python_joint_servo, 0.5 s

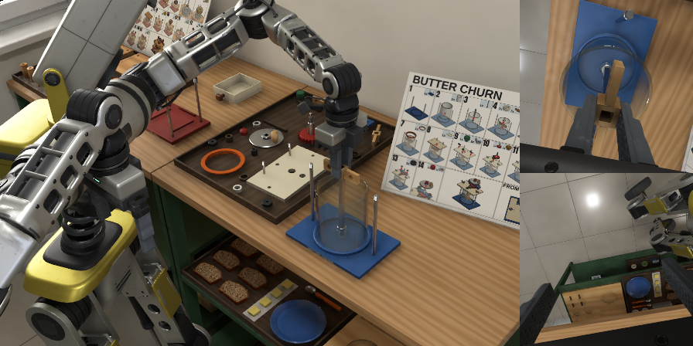R joints 117 56 -70 130 -49 111 -162, 250 -198 350, 0 0 -100, -91 41 0, 110. L joints -60 138 56 91 112 -78 14, 486 244 202, 0 0 -100, 43 90 0, 21. Torso joints 453. Base. Camera 756 -806 970, -33 75 -58, 93 35 -7
right.servo_j([2.040, 0.985, -1.213, 2.266, -0.848, 1.932, -2.825])
right.gripper.move(0.110)
left.servo_j([-1.042, 2.405, 0.973, 1.586, 1.961, -1.356, 0.248])
left.gripper.move(0.021)
torso.move(0.453)
base.move(0.000, 0.000, 0.000)

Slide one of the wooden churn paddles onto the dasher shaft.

left.servo_j([-1.052, 2.407, 0.967, 1.592, 1.954, -1.339, 0.254])
left.gripper.move(0.000)
